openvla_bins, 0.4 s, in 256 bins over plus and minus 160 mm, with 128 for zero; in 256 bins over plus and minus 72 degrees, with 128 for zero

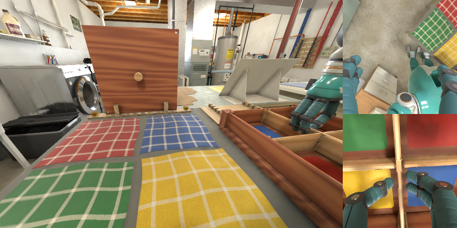R 393 41 331, -3 91 42, -99 4 -17, 19, tips 0 -19 145, 12 17 146, -12 18 147. L -361 -189 -243, 0 91 42, 70 -30 65, 126, tips 0 75 145, 12 -74 147, -12 -74 147. Base. Head -46 25. Camera 252, 0 -91 -42

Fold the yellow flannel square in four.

128 124 126 128 128 128 44 128 128 128 128 128 128 128 128 128 128 128 128 128 128 128 255 128 128 128 128 128 128 128 128 128 128 128 128 128 128
